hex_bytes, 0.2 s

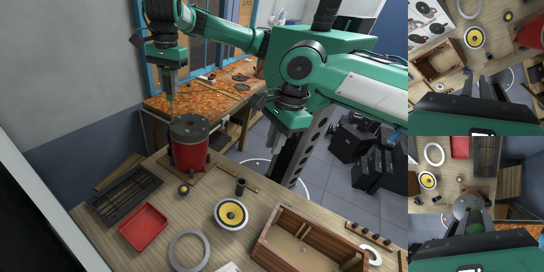R -99 234 542, 0 100 0, -90 0 44, 29. L 190 305 361, 0 100 0, -26 0 97, 15. Base. Camera 602, 2 61 79, 100 -4 0

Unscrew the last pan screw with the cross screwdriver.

7F5805754800800800FFF8438548C87FC7FE7ABDC1800800800
